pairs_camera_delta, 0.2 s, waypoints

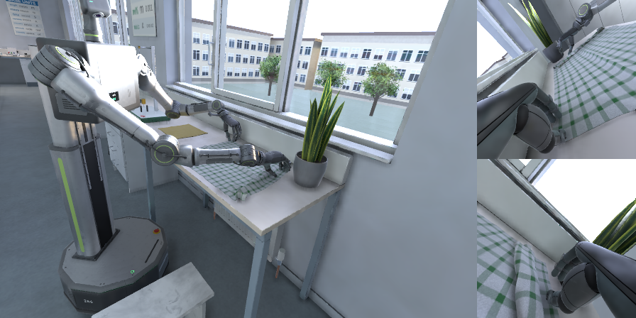R 196 62 1128, 41 71 57, 72 -64 28, 29, tips 18 33 148, 25 79 149, 5 80 149, -15 80 145, -33 82 130. L -46 -132 1527, 7 96 29, -77 -13 63, 22, tips 18 -37 148, 25 -77 149, 5 -77 149, -15 -77 145, -32 -80 130. Camera 1380, 9 -91 -41

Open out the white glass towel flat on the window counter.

R: position x=+0 y=+1 z=+1 rotation rx=-0.1 ry=+0.0 rz=-0.1 grip=+3 thumb thumb_x=+0 thumb_y=-2 thumb_z=+1 middle middle_x=+0 middle_y=+0 middle_z=+0 ring ring_x=+0 ring_y=+0 ring_z=+0 little little_x=+0 little_y=+0 little_z=+0 | L: position x=-17 y=-10 z=+20 rotation rx=-0.1 ry=+0.0 rz=-0.1 grip=+2 thumb thumb_x=+0 thumb_y=+2 thumb_z=+0 little little_x=-1 little_y=+1 little_z=+0
